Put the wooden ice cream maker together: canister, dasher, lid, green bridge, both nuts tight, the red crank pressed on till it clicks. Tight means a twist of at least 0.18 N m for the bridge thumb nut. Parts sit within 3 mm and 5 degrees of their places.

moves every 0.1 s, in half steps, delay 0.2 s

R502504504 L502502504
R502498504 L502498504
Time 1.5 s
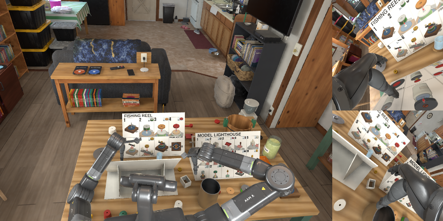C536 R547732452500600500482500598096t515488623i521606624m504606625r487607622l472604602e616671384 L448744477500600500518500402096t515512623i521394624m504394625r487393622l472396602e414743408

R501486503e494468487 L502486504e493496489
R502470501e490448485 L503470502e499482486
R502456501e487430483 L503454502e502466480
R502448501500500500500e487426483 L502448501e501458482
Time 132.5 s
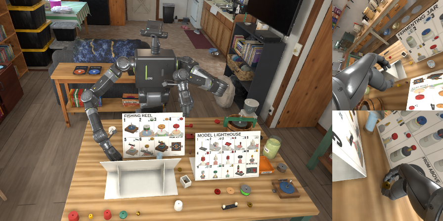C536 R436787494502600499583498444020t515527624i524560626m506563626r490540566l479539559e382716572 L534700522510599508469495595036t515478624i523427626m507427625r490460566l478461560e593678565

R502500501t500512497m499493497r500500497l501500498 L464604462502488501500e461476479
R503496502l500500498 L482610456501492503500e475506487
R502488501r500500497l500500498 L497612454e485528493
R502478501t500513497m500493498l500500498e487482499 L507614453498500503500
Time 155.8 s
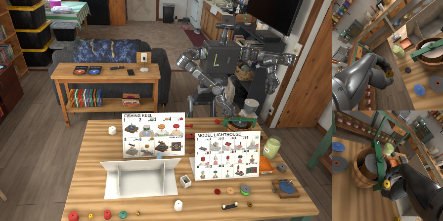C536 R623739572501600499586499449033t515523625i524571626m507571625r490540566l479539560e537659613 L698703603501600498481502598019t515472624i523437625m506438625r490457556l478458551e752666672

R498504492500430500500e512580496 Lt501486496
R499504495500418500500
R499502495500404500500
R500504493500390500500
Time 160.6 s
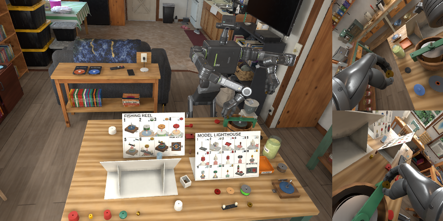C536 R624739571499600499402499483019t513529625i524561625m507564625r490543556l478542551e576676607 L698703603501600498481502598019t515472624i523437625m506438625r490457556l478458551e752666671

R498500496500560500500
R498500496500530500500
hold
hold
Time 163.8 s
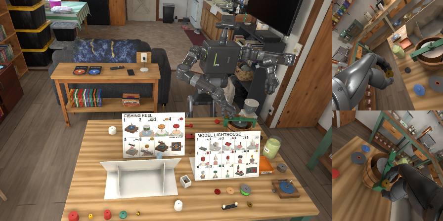C536 R623739571501600500600499504033t515523624i524570625m507571626r490540566l479539560e536680613 L697703603501600498481502598019t515472624i523437625m506438625r490457556l478458551e752666672

R500504493502376501500
R501502491502388501500e653472483
R500502488499408502500
R498502487496436502500
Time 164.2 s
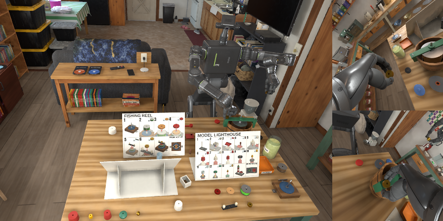C536 R623739571502600502569497573033t515523624i524570625m507571626r490540566l479539560e557686609 L697703603501600498481502598019t515472624i523437625m506438625r490457556l478458551e752666672

R497504489498466503500
hold
hold
hold
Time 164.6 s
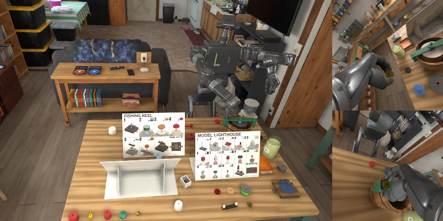C536 R623739571501600502538498593033t515523624i524570625m507571626r490540566l479539560e578683608 L698703603501600498481502598019t515472624i523437625m506438625r490457556l478458551e752666672

Rt500501500i500499500m500497499
R502504489499502502500t500504500i500496500m500494499
R502502489500504500500m500495500
Rt500504500i500496500m500501500
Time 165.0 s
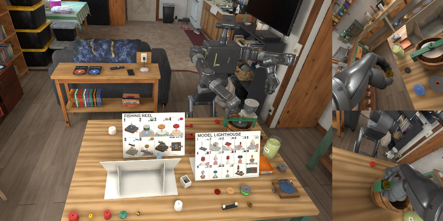C536 R623739571501600501538499593032t515523624i524570625m507569625r490540566l479539560e579682608 L697703603501600498481502598019t515472624i523437625m506438625r490457556l478458551e752666672

Rt500503500i500496500
R500504488500504500500t500503500i500496500
R501504491500514500500t500503500i499500500
R500504493500530500500t500503500i499501500
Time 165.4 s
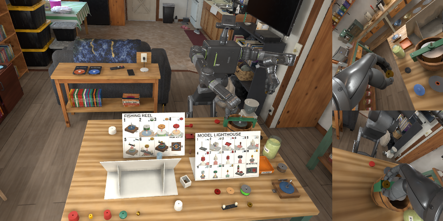C536 R623739571501600501539499592025t515528624i524565625m507570625r490540566l479539560e578682608 L697703603501600498481502598019t515472624i523437625m506438625r490457556l478458551e752666672

R499504495500562500500t500503500
R499504495500592500500t500499500i500499500e359502506
R498504496501614498500t501503499i500496499m499498499r500500499l500500499
R497504498502620497500t501507498i499494499m499496499r500500497l501500498e353488526
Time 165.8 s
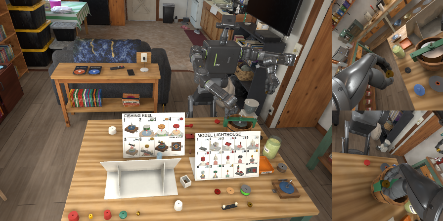C536 R623739571500600500563500578023t515530624i524567626m507570625r490540566l479539560e568683608 L698703603501600498481502598019t515472624i523437625m506438625r490457556l478458551e752666672

R499502497500616496500t501510497i499493498m500495498l501500497
R500502496499606497500m500496499r500500497e412454522
R501502494499596497500i499493498m500495499r500500497l501500497
R500502493499584497500m500496499r500500497
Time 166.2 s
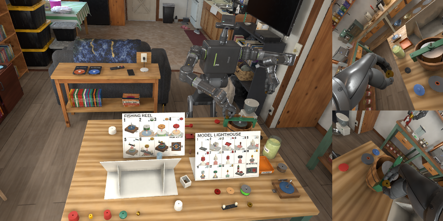C536 R623739571500600500599500514019t515533623i524565625m506568624r490540563l479539557e542683611 L697702603501600498481502598019t515472624i523437625m506438625r490457556l478458551e752666672

R498502492499574497500r500500497l500501498
R498502492499570497500i499495499r500500497l500500498
R498502492500570500500e504472498
R498502492500574500500r500501498l500501498
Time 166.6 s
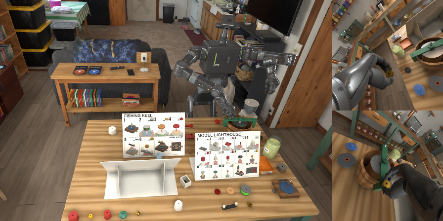C536 R623739572501600500592499461019t516532623i524565625m506567624r490540560l479539554e532675614 L697703603501600498481502598019t515472624i523437625m506438625r490457556l478458551e752666672

R498502492500578500500
R498500492498590499500
R499502490500600500500r499501499l500501499e556510478
R499502490499612502500e584508469
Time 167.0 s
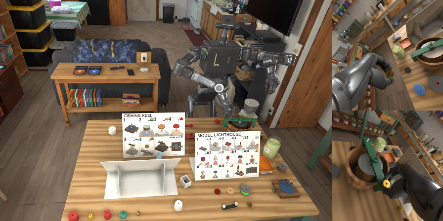C536 R623739572501600499563499423019t516532623i525565625m506567624r491541557l479540552e532672614 L697703603501600498481502598019t515472624i523437625m506438625r490457556l478458551e752666672

R499502490499622502500e607510466
R498502492499628502500m500499500r500501499l500501499e622514469
R498500492499630502500
R497502493501628503500i499498499r500502499e634520483
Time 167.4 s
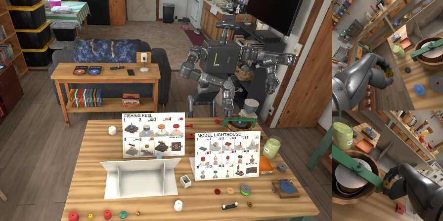C536 R624739572501600499495499400020t515530624i524563625m506566624r490541557l478541551e543675610 L697703603501600498481502598019t515472624i523437625m506438625r490457556l478458551e752666672

R497502493501628503500e636508491
R496504495501628503500t502512497e635478497
R496502495501628503500t503512497e630460506
R496502495502628501500e621470512
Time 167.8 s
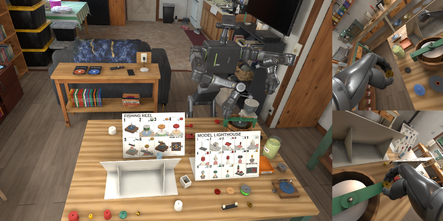C536 R624739571500600498423499436020t514530624i524563625m506566624r490543556l478542550e563679607 L698703603501600498481502598019t515472624i523437625m506438625r490457556l478458551e752666671

R496500495502624501500
R496502495502602501500e589512519
R497502498503576499500e568504515
R497502498503544499500t504511497m500498499
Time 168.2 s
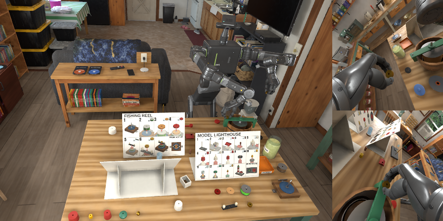C536 R624739571499600499401499512020t514531624i524563625m506567625r490543556l478542550e583676609 L698703603501600498481502598019t515472624i523437625m506438625r490457556l478458551e752666671

hold
hold
hold
Rt502507499i500499500
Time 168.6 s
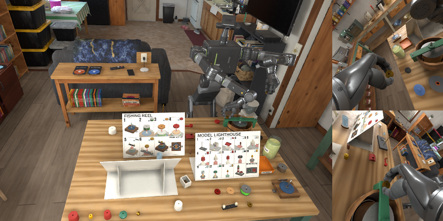C536 R624739571499600500407499537020t514531624i524563625m506567624r490543556l478542550e591677610 L697703603501600498481502598019t515472624i523437625m506438625r490457556l478458551e752666671

R497502498502496501500t500501500i500499500m500499500
R497502498502476501500t500499500i500501500m500501500
R498504499503450499500t500499500i500502500m500502500e476488493
R499504497503420499500t500499499i500503500m500503500
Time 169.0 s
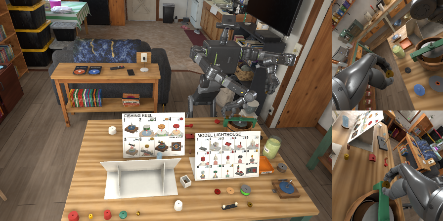C536 R623739571498600499407498536021t514529624i524563625m506567624r490543556l478542550e590677610 L697703603501600498481502598019t515472624i523437625m506438625r490457556l478458551e752666671

R499502497503400499500t500499499i500503500m500504500e449462488
R498502499502388501500t499498499i500503500m500502500
R499504502502382501500m500499500e438448491
R499506502502382501500m500499500 Lt500486496
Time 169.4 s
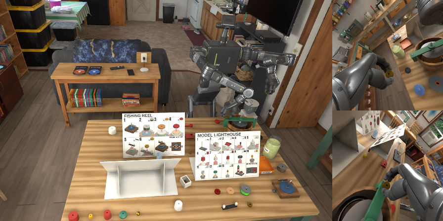C536 R623739570498600499401498483028t515526624i524566625m506570624r490543556l478542550e582674608 L697703603501600498481502598019t515472624i523437625m506438625r490457556l478458551e752666671

R498504499501384498500m500499500
R497504498501384498500
R497504498501384498500
R498504499500384500500e422474513
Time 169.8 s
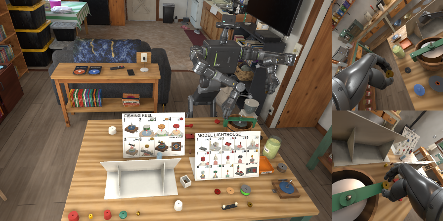C536 R623739571499600498442498419029t514525623i524568625m506569624r490543556l478542550e566666607 L697703603501600498481502598019t515472624i523437625m506438625r490457556l478458551e752665672

R499504497500384500500t500501500
R498502496500384500500
R498502496503386499500t500499500i500501500m500501500r500498504l500498503e441478520
R498502496503400499500t501498501i500502501m500501501l500499503
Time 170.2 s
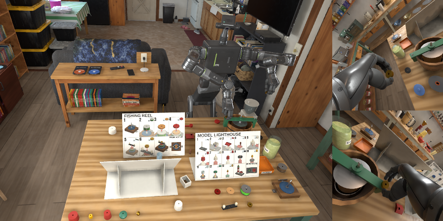C536 R623739571500600498515498401029t514525623i524568625m506569624r490543556l478542550e547662610 L697703603501600498481502598019t514472624i523437625m506438625r490457556l478458551e752666672

R497504493503416499500r500498507l501498506
R498504492501430498500r500500504l501499503
R498502487501438498500t500499500i500501500r500500504
R499500490501442498500r500500502l500500502e496516500
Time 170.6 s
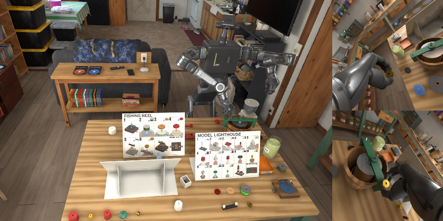C536 R623739572500600499571499429032t515524624i524570626m506570625r490541562l478540555e537659613 L697703603501600498481502598019t514472624i523437625m506438625r490457556l478458551e752666672

R500502493500442500500r500500502e484560500
R496504495500436500500r500500502e487588499
R495504492500432500500l500500502
R497504493500420500500r500499501e529576492
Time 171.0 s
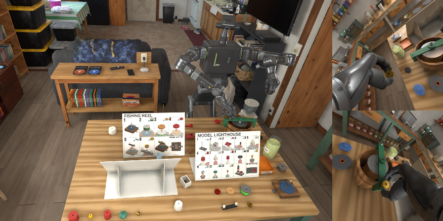C536 R623739571501600499592499461033t515523624i524571626m506570625r490541565l478540558e534664614 L698703603501600498481502598019t514472624i523437625m506438625r490457556l478458551e752666672

R501502494500408500500
R499504495500396500500
R500504493500388500500
R499504495502384501500 Lt502486496
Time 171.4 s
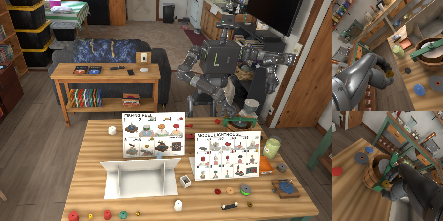C536 R623739571501600500599499514033t515523624i524571626m506570625r490540566l478540559e538681613 L697702603501600498481502598019t514472624i523437625m506438625r490457556l478458551e752666672

R500504493501386503500e643482479
R499502490499400502500
R500500488499420502500
R499502490499448502500
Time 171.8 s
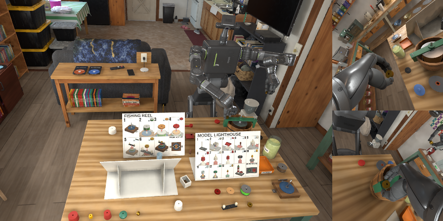C536 R623739571502600501564498577033t515523624i524571626m506570625r490540566l478540559e560684608 L697703603501600498481502598019t515472624i523437625m506438625r490457556l478458551e752666672

hold
R497504486
hold
R500504488
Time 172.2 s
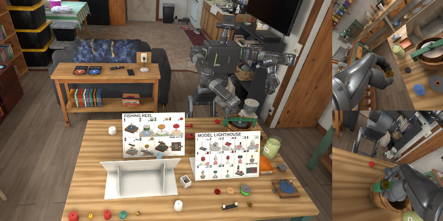C536 R623739571502600501538498592033t515523624i524571626m506570625r490540566l478540559e578682608 L698703603501600498481502598019t515472624i523437625m506438625r490457556l478458551e752666672

Rt500503500i500495500m500496500
Rt500504500i500494500m500495500
Rt500504500i500494500m500495500
R498506487500502500500t500504500i500493499m500500499
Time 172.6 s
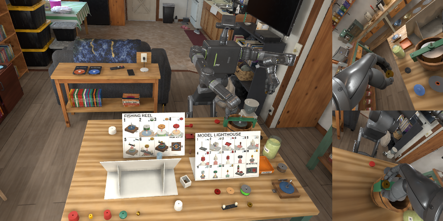C536 R623739571501600501538499592029t515524624i524568626m506568625r490540566l478540559e578682608 L697703603501600498481502598019t515472624i523437625m506438625r490457556l478458551e752666672

R498506487t500504500i500493499m500500499
R498506487500504500500t500504500i500499499
R500504488500506500500t500504500m499500500
R499504490500516500500t500504500
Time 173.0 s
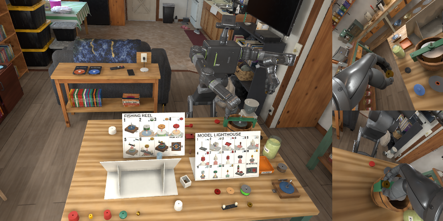C536 R623739571501600501539499592022t515529624i525563626m506568625r490540566l478540559e578682608 L697703603501600498481502598019t515472624i523437625m506438625r490457556l478458551e752666672

R498504492502532501500t500499500e440490494
R497504493500564500500t500503499i499497499m500497499
R499504495500594500500t501507498i499495499m501495499r500500497l501500498
R498504496499616497500t501510497i498494499m501494498e338494517
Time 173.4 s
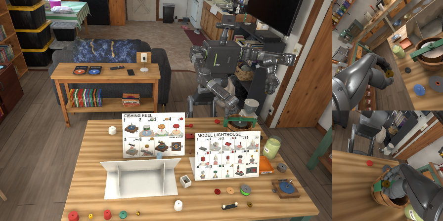C536 R623739571500600501552499585021t515531624i525565625m506569625r490540566l478540559e573682608 L697703603501600498481502598019t515472624i523437625m506438625r490457556l478458551e752666672

R499502495499620497500r500500497l501501497
R499502495500616496500i498493498r500500497e384468526
R500502493499608497500r500500497l500500498e414446523
R501502491499594497500r500500497l500500498
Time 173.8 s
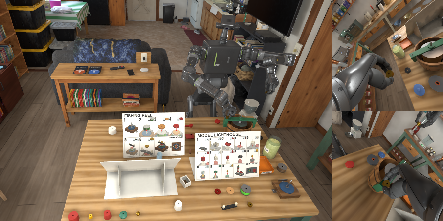C536 R622739571500600500595500530019t515533624i524565626m506568625r490540563l479540557e547682610 L697703604501600498481502598019t515472624i523437625m506438625r490457556l478458551e752666672

R499502490499580497500r500500497l500500498e471428508 Le513504536
R497502489499570497500e493424503
R497502489498564499500i499494499r500501498l500501498e502424501
R496502491498562499500e508452498
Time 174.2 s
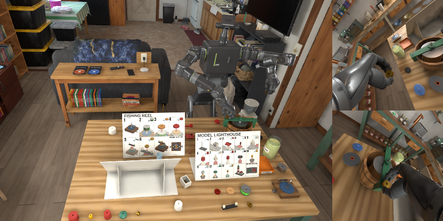C536 R623739572501600500596499471019t516532624i524564625m507567625r490540559l479540554e534674614 L697703604501600498481502598019t515472624i523437625m506438625r490457556l478458551e752666672

R496502491498564499500e505476499
R496502491498566499500t499510497r500501498l500501498
R496502491499576502500t499509497i498495498m499497499
R497502489499590502500t499510497r499501499
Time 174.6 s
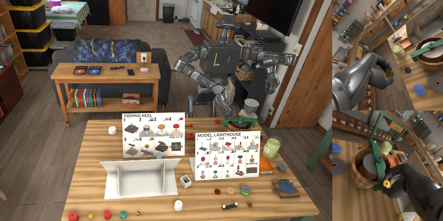C536 R623739572501600500576499435019t516532624i525564625m507567625r490541558l478541552e533666614 L698703603501600498481502598019t515471624i523437625m506438625r490457556l478458551e752666672

R497502489499604502500r499502499e566508477
R496502488497616501500e590506471
R496502488497624501500i499495499e607508469
R495502490499628502500e622516473
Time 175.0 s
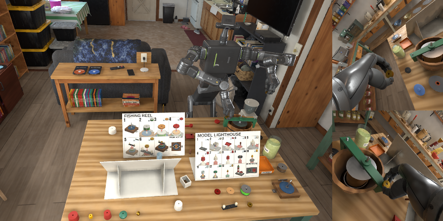C536 R624739572501600500527499404019t516531624i524564625m505567625r490543556l478542551e538669612 L697703603501600498481502598019t515471624i523437625m506438625r490457556l478458551e752666672

R494502491499628502500e632522479
R495500492501628503500e634524487
R494502494501628503500e631526495
R493502496502628504500i499498499m501499500e624516503
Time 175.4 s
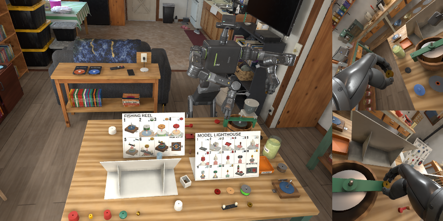C536 R624739571501600498448499414019t515530624i524562625m505565624r490543555l478542551e556672607 L698702603501600498481502598019t515471624i523437625m506438625r490457556l478458551e752666671

R493502496502628504500e625490510 Le516500540
R495502497501626503500e617498515
R495500497501618503500
R496502500502594501500e580514518
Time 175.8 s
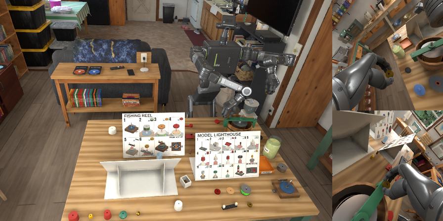C536 R624739571499600499402499480019t514530624i524562625m506566625r490543555l478542551e576676607 L698703603501600498481502598019t515471624i523437625m506438625r490457556l478458551e752666671

R497502498503564499500t503513497e558498516
R498502499503532499500
R498502499
R498502499502502501500
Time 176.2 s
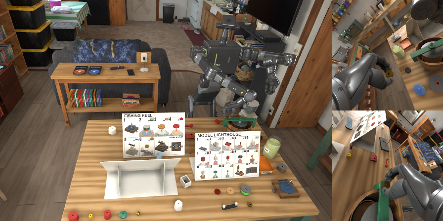C536 R623739570499600500407499535019t513530624i524563625m506567625r490543555l478542551e589677610 L697703603501600498481502598019t515471624i523437625m506438625r490457556l478458551e752666671

hold
Rt502511497
Rt501505499i500499500m500499500
R497502498503498499500t500499500i500501500m500501500
R497502498503480499500t500499500
R498504499503458499500t500499500i500502500m500502500
